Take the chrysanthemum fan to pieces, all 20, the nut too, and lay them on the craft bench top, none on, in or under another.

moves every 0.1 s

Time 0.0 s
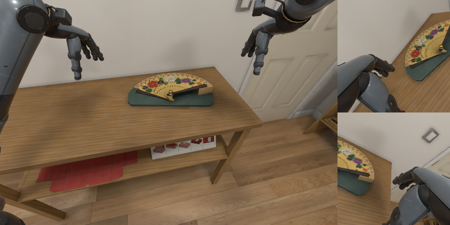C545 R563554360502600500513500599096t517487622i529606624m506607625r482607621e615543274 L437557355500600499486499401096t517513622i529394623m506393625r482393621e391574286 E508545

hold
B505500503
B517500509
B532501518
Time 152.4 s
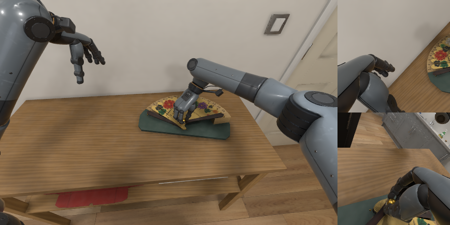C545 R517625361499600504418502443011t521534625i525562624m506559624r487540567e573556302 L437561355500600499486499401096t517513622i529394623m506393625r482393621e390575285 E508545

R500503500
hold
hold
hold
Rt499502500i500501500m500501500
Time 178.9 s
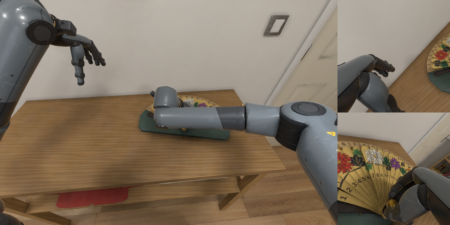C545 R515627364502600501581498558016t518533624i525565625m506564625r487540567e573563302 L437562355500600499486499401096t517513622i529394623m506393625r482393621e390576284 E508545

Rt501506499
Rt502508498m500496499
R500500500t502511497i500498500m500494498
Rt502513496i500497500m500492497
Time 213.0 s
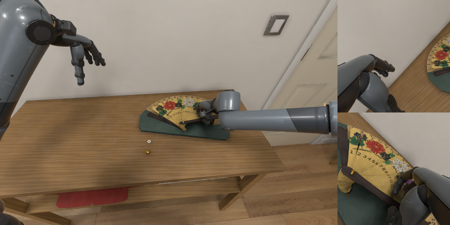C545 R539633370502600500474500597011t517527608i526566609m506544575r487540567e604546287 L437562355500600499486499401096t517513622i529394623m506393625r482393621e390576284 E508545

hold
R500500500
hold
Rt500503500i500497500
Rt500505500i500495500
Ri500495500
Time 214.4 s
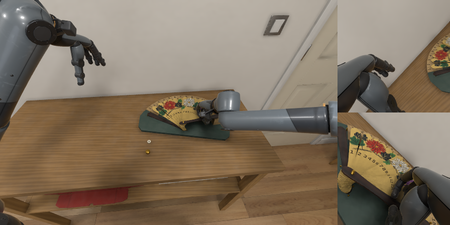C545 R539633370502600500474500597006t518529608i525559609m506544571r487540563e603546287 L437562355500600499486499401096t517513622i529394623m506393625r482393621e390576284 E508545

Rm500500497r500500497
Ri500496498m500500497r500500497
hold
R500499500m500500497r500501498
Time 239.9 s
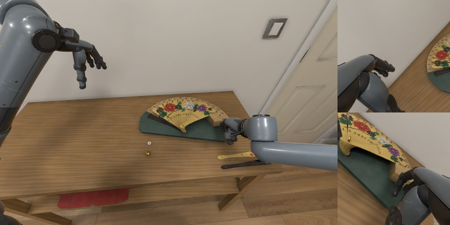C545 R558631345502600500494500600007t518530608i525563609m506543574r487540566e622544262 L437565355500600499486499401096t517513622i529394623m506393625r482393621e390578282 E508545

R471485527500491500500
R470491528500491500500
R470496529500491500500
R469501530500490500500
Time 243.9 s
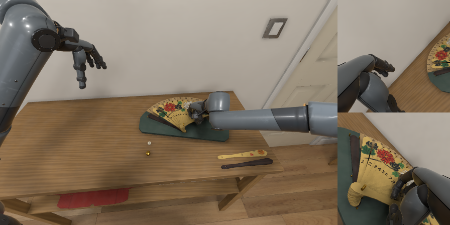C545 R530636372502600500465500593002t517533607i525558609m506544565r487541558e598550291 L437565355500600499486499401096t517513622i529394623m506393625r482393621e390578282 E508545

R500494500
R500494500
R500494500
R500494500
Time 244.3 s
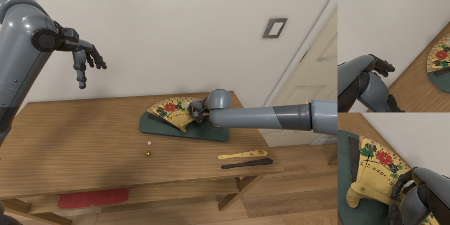C545 R530634372502600500465500594002t517533607i525559609m506545564r487542557e599548291 L437565355500600499486499401096t517513622i529394623m506393625r482393621e390578283 E508545

R500494500
R500494500
R500493499
R500492499
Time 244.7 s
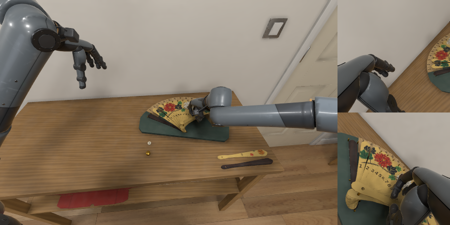C545 R530631371502600500464500593002t517533607i525559609m506545564r487542557e599547291 L437565355500600499486499401096t517513622i529394623m506393625r482393621e390578282 E508545

R500491500
R500490501e499489500
R500491500t501506498i500494497r500501499
R500494500
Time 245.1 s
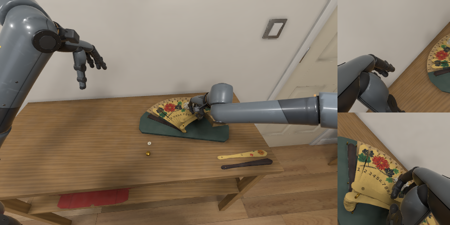C545 R530628371502600500465500593002t517533608i525558609m506545564r486543557e599543290 L437565355500600499486499401096t517513622i529394623m506393625r482393621e390578282 E508545

R500497500
hold
hold
R503499497500501500500
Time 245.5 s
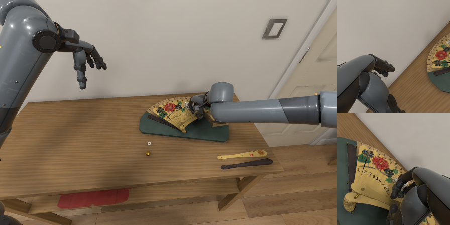C545 R530627372502600500465500594002t517533608i525558609m506545564r486543556e599543290 L437565355500600499486499401096t517513622i529394623m506393625r482393621e390578282 E508545

R507499494500504500500
R515498489500508500500
R522498485500511500500
R528498480500514500500t501507497i499493496
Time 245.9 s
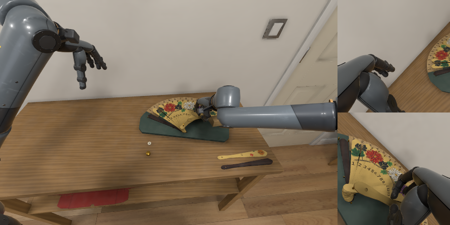C545 R537626367502600500477500597002t516533608i525558609m506545564r486543556e604543286 L437565355500600499486499401096t517513622i529394623m506393625r482393621e390578282 E508545

R531497477500516500500e521497478
R532497477500517500500
R532499477500517500500t504508496i499495499
R531504478499514500500t505509495i500498502
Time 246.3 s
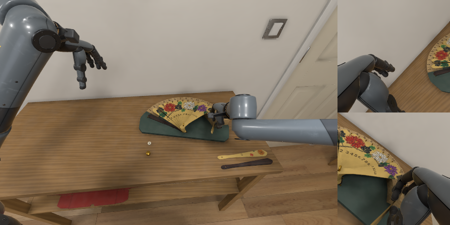C545 R551625357502600501502499600002t515530610i525552604m506545564r486543556e614542276 L437565355500600499486499401096t517513622i529394623m506393625r482393621e390578282 E508545

R528509479499510500500t503510494i500498502e513499481
R526515481499507500500
R524520482t501506497i500498500
R523524482
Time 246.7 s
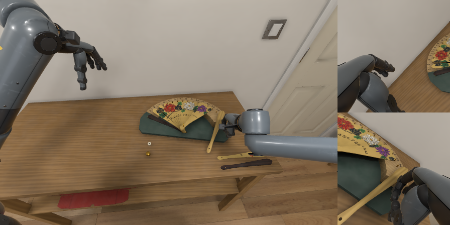C545 R563633349502600500510500599000t518539605i524551606m506545564r486543556e619544267 L437566355500600499486499401096t517513622i529394623m506393625r482393621e390579282 E508545

R523525484500501500500t500501503i500499503m500499511r500497511
R521525486t500502502
R518523487t500503501m500500509
R512519491t500502499i500498499r500500502
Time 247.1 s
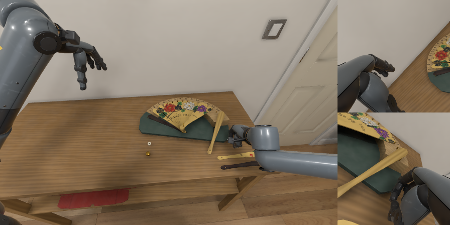C545 R571644343502600500511500599000t517540608i524551609m506544575r487540567e623549261 L437566355500600499486499401096t517513622i529394623m506393625r482393621e390579282 E508545

R507515494t501504497i500495497m500500499r500500498
R503512497t501507496i499493496m500500497r500500497
R501510499r500500497
R500509500m500500497r500500497
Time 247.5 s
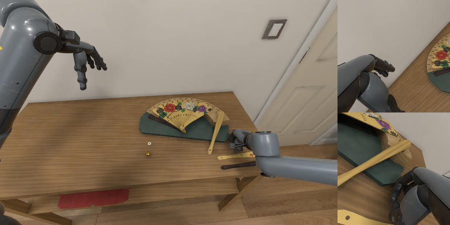C545 R573649342502600500511500599000t516541607i524550608m506544572r487540564e623552260 L437566355500600499486499401096t517513622i529394623m506393625r482393621e390579282 E508545

R499507501m500500497r500500497
R500504500m500500497r500500497
R500502499m500500497r500500497
R500501500m500500497r500500497
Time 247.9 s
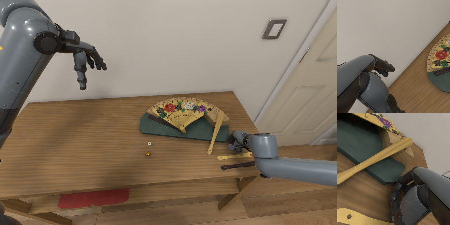C545 R572651342502600500511500599000t516541607i524550608m506544568r487540560e623553261 L437566355500600499486499401096t517513622i529394623m506393625r482393621e390579282 E508545

Rm500500497r500501497
R500500500m500500497
Rm500500497r500501499
R500499500500499500500i500495497r500501499
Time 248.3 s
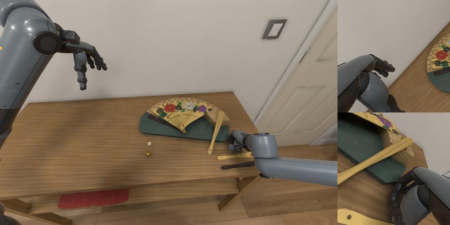C545 R572651342502600500511500599000t516541607i524550608m506544564r487541557e623553261 L437566355500600499486499401096t517513622i529394623m506393625r482393621e390579282 E508545

R500497500500498499500t501500499i500501499m500500502r500500502
R500495499501497499500t501490501i501512500m500500506r500499505
R499490499501494498500t501483501i502519501m500500509r500499505
R499485500502491497500m500499507r500499506
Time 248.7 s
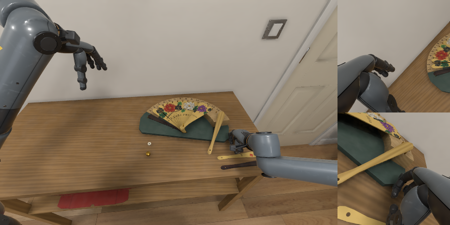C545 R572647342504600501504499600009t517529608i526564609m506543571r487540562e623552260 L437566355500600499486499401096t517513622i529394623m506393625r482393621e390579282 E508545

R500482500502489497500t500491500m500500505r500500505
R499480500502487497500r500500504
R497482502502486496500
R494486504503485496500
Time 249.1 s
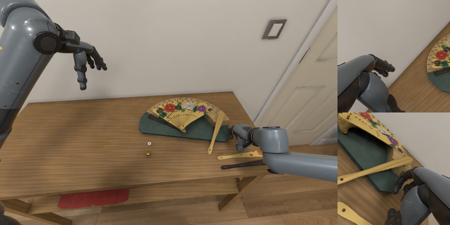C545 R571640342509599506484495599016t517524608i526569609m506543575r487540567e624547257 L437566355500600499486499401096t517513622i529394623m506393625r482393621e390579282 E508545

R491490506503484496500
R489494508503484496500
R487496511503484496500
R486496512503483496500
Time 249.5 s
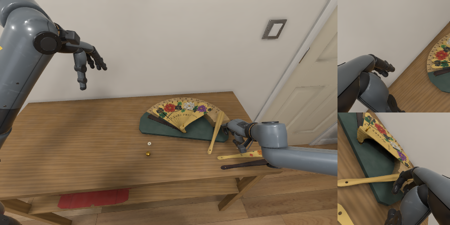C545 R566637346513598514460493591017t517523608i526569609m506544575r487540567e623545259 L437566355500600499486499401096t517513622i529394623m506393625r482393621e390579282 E508545

R486497511503483496500e494494514
R487497510503484495500
R487496511503484495500
R487497511503484496500
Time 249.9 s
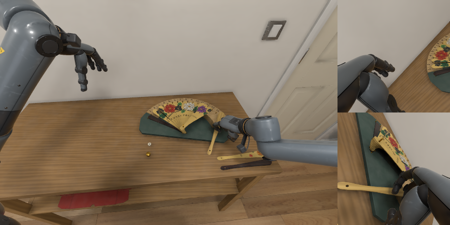C545 R561637351515596522438492578017t517523608i526569609m506544575r487540567e621544265 L437567355500600499486499401096t517513622i529394623m506393625r482393621e390579281 E508545

R487497510503484496500
R487497510503484496500
R489499510502485496500
R491501509502487497500
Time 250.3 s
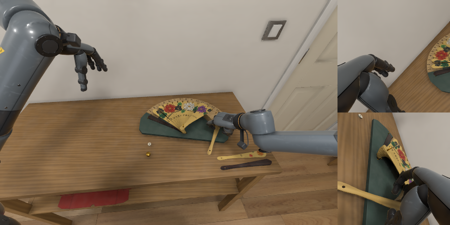C545 R556636355515594529421494561017t517523608i526569609m506544575r487540567e617542271 L437567355500600499486499401096t517513622i529394623m506393625r482393621e390579281 E508545

R494504507502492498500
R498508505501496499500
R500509504500498500500
R501509503
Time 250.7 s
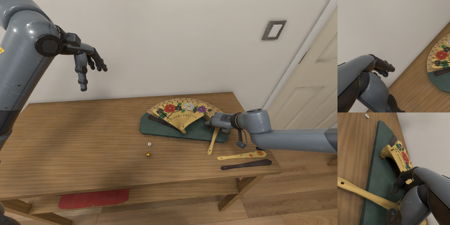C545 R555640358515594531417495556017t517523608i526569609m506544575r487540567e615544274 L437567355500600499486499401096t517513622i529394623m506393625r482393621e390579281 E508545

R501509503
R501507503
R501506501
R501504501
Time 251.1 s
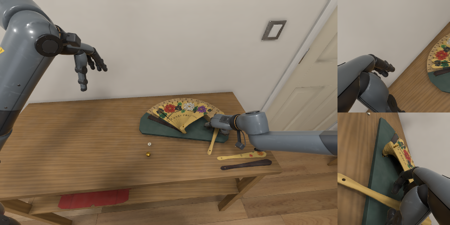C545 R555643358515594531417495556017t517523608i526569609m506544575r487540567e615547275 L437567355500600499486499401096t517513622i529394623m506393625r482393621e390579281 E508545

R501503501
R500502501
hold
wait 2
Rt500505500i499495500
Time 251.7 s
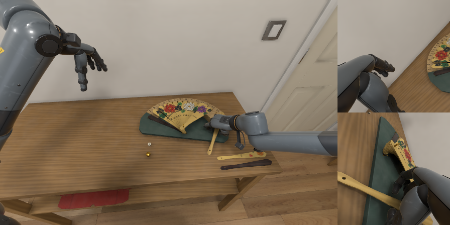C545 R555643359515594531417494556017t517523608i526569609m506544575r487540567e615548275 L437567355500600499486499401096t517513622i529394623m506393625r482393621e390579281 E508545

hold
Ri499494500
Ri499494500
Rt500501500i499494500
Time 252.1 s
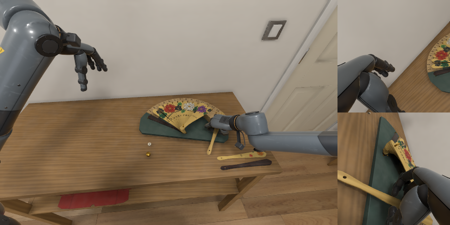C545 R555643359515594531417494556008t517528608i525562610m506544575r487540567e615548275 L437567355500600499486499401096t517513622i529394623m506393625r482393621e390579281 E508545

Ri500497500
Rt500500499i500498498m500500499r500500499
Rt501502498i500497497m500500497r500500497
hold
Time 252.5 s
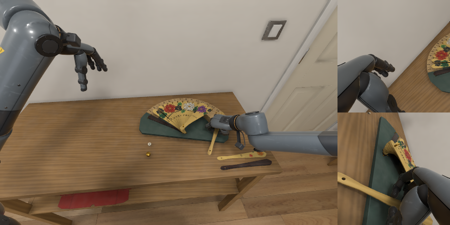C545 R555643359515594531417494556007t517528607i525560608m506544574r487540565e615548275 L437567355500600499486499401096t517513622i529394623m506393625r482393621e390579281 E508545

Rt501504499i500496499m500500497r500500497
Rt500503499m500500497r500500497
Rm500500497r500500497
R501500500m500500497r500500497
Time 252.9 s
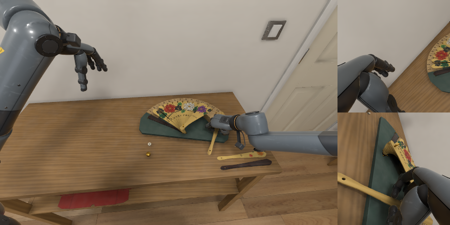C545 R555643359515594531417494556006t517529607i525559609m506544570r487540562e615548275 L437567355500600499486499401096t517513622i529394623m506393625r482393621e390579282 E508545

R501498500
R500496500m500500497r500501498
R500494500
R500492500
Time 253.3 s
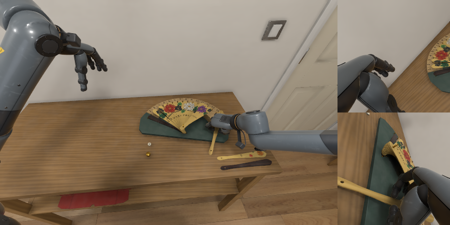C545 R555642359515594531417494556005t517530607i525559609m506544566r487541559e615546275 L437567355500600499486499401096t517513622i529394623m506393625r482393621e390579281 E508545

R500491500499500500500t501503500i500495498m500501499r500501499
R500491499497500501500
R499491499496500502500t500503500i500497499
R499491500496500502500i500498500
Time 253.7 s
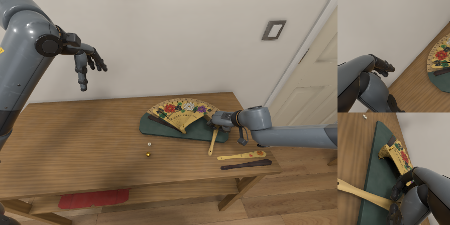C545 R555638358513595528417495556000t518533607i525554607m506545565r487542558e613540276 L437567355500600499486499401096t517513622i529394623m506393625r482393621e390579281 E508545

R500491500495500502500t500503501i500497502m500499510r500498509
R500490499495500502500t500504501
R500489499495500502500t500504501i500497501
R500490499495500502500t500504501
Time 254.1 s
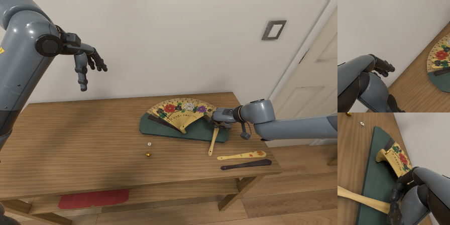C545 R555633358510597521417496556000t518537607i524551609m506543575r487540567e609532278 L437567355500600499486499401096t517513622i529394623m506393625r482393621e390579281 E508545

R500491500496500502500t500504500
R500494500497500501500t500505500
Rt500502498i500497498m500500499r500500499
Rt501503498i500495497m500500497r500500497
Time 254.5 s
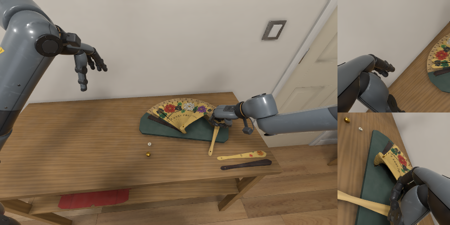C545 R555631358508598517417497556000t517540608i524551610m506544575r487540567e606527280 L437567355500600499486499401096t517513622i529394623m506393625r482393621e390579281 E508545

Rt501503498
R500499500m500500497r500500497
Rm500500497r500500497
Rt500502498i500498498r500500498
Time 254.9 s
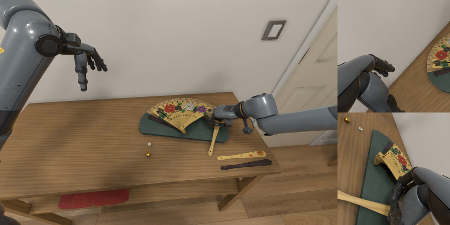C545 R555631358508598517417497556000t517539608i524550609m506544571r487540563e606526280 L437567355500600499486499401096t517513622i529394623m506393625r482393621e390579281 E508545

R501501499501500501500t500496500i501505500m500500501r500500501
R501503499502499502500t500490501i501513500m500500504r500500504
R501505499504498502500t500487502i501515500m500500505r500500504
R500505499505497503500t500491501r500500503
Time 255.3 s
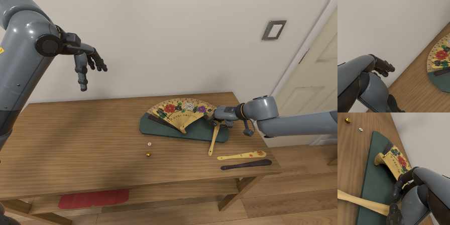C545 R555632358506598520417494555005t517531608i525561609m506544574r487540565e609530278 L437567355500600499486499401096t517513622i529394623m506393625r482393621e390579281 E508545

R500506499506497504500t500496499
R501507499507497504500t500499499
R502508498507497504500
R502507499506498503500
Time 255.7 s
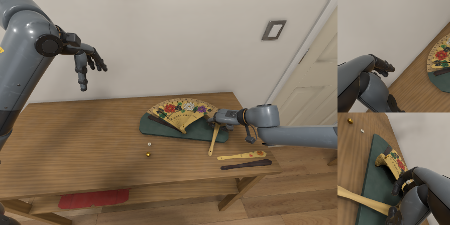C545 R555635357500596529415484550012t517527608i526566609m506544575r487540567e616542272 L437567355500600499486499401096t517513622i529394623m506393625r482393621e390579281 E508545

R502508500506498503500
R501508501505498503500
R501509502503499502500
R500508503502499501500
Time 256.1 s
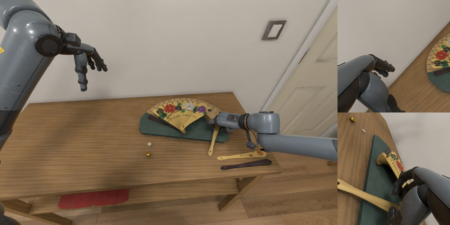C545 R556638358495593535414478547012t517527608i526566609m506544575r487540567e619551268 L437567355500600499486499401096t517513622i529394623m506393625r482393621e390579281 E508545

R499508502
R500507502
R500506502
R499505502
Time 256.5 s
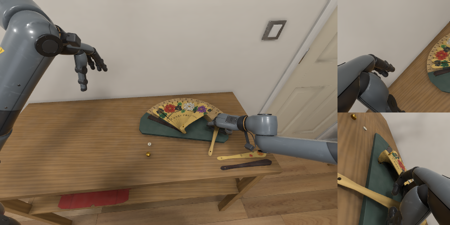C545 R556641359495593536414477546012t517527608i526566609m506544575r487540567e619555269 L437567355500600499486499401096t517513622i529394623m506393625r482393621e390579281 E508545

R499504502
R500502501
R500501500
R500501500
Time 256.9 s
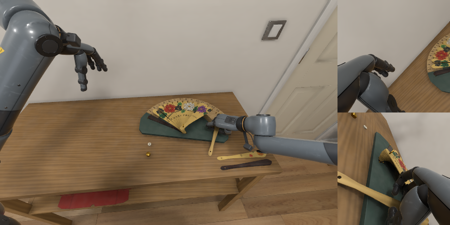C545 R555643360495593536414477546012t517527608i526566609m506544575r487540567e618556269 L437567355500600499486499401096t517513622i529394623m506393625r482393621e390579281 E508545

hold
hold
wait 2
R500501500
hold
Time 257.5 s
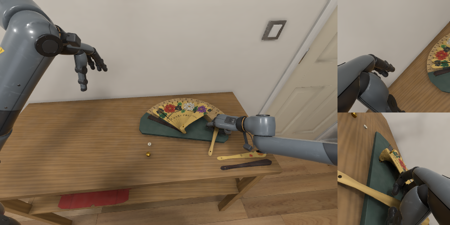C545 R555643360495593536414477546012t517527608i526566609m506544575r487540567e618556270 L437567355500600499486499401096t517513622i529394623m506393625r482393621e390579281 E508545

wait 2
Rt500505500i500496500
hold
Ri500496500
Rt500498500i500500501
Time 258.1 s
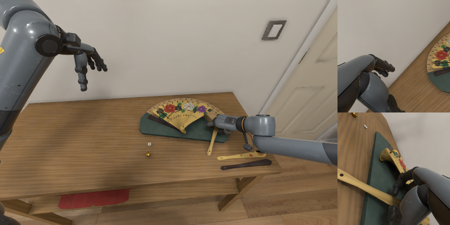C545 R555643360495593536414477546007t517530608i525563609m506544575r487540567e618556270 L437567355500600499486499401096t517513622i529394623m506393625r482393621e390579281 E508545

Rt500499499i500498499m500500499r500500499
Rt501500499m500500497r500500497
Rt501502499i500497499
Rm500500497r500500497
Rm500500497r500500497
Rt500503499i500497499m500500497r500500497
Rm500500497r500501498
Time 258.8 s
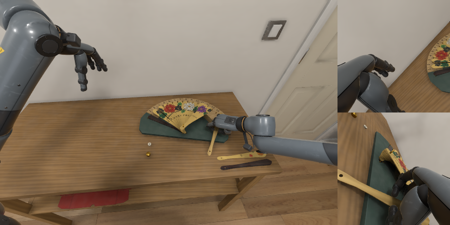C545 R555643360495593536414477546007t517529607i525561609m506544570r487540562e618556270 L437567355500600499486499401096t517513622i529394623m506393625r482393621e390579281 E508545

R500499500m500500497r500501498
R500498500
R500496500
R500493500
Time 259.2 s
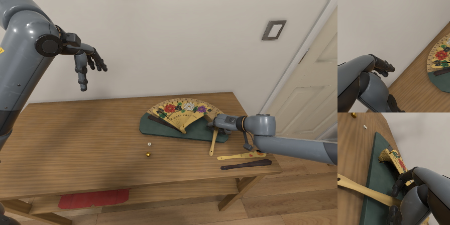C545 R555642360495593536414477546006t517530607i525561608m506544567r487541560e618555270 L437567355500600499486499401096t517513622i529394623m506393625r482393621e390579281 E508545

R500492500
R500492500
R500493500
R500494500
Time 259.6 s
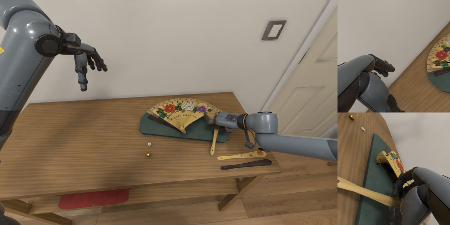C545 R555639360495593536414477546006t517530607i525561608m506544567r487541560e618553269 L437567355500600499486499401096t517513622i529394623m506393625r482393621e390579281 E508545

hold
R500498500
R500499500
hold
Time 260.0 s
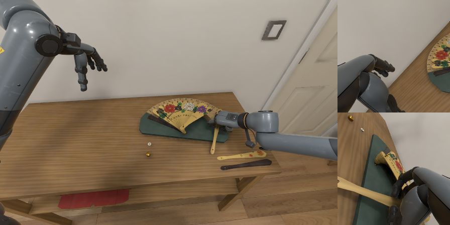C545 R555638360495593536414477546006t517530607i525561608m506544567r487541560e618552269 L437567355500600499486499401096t517513622i529394623m506393625r482393621e390579281 E508545

hold
R501499499499502500500
R503499498499504500500
R506499496498507501500
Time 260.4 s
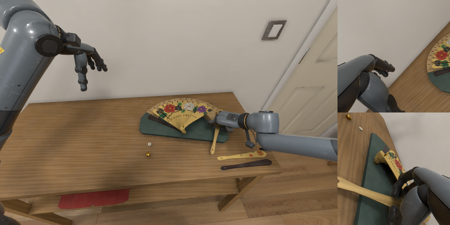C545 R556638359496594535416478550006t517530607i525561608m506544567r487541560e619552268 L437567355500600499486499401096t517513622i529394623m506393625r482393621e390579281 E508545

R509499494497511502500
R510498492496514502500
R512498492496515502500
R513498492495516502500
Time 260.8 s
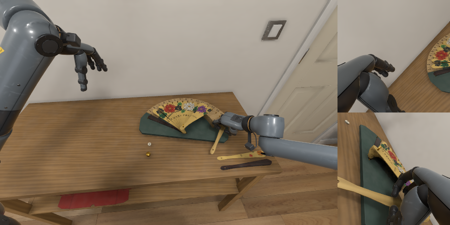C545 R561637356500595530430479568006t517530607i525561608m506544567r487541560e622554262 L437567355500600499486499401096t517513622i529394623m506393625r482393621e390579281 E508545

R514498492495517502500
R513497492496517502500
R512498492495516502500
R513499492495516502500
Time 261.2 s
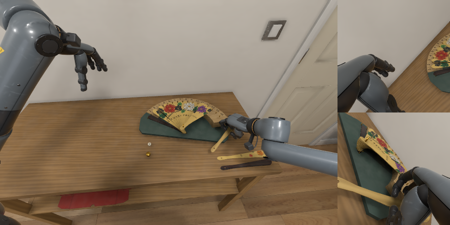C545 R567636353503598522450483585006t517530607i525561608m506544567r487541560e625555256 L437567355500600499486499401096t517513622i529394623m506393625r482393621e390579282 E508545

R513502491495516502500
R513504492496516502500
R512505492496516502500
R513507492495517502500
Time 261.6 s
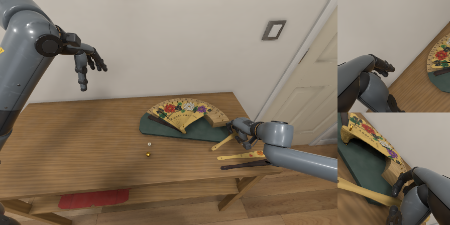C545 R573638349504599514473488595006t517530607i525561608m506544567r487541560e626557252 L437567355500600499486499401096t517513622i529394623m506393625r482393621e390579281 E508545

R513508492495517502500
R513509492495516502500
R513509491495516502500
R513508491495516502500
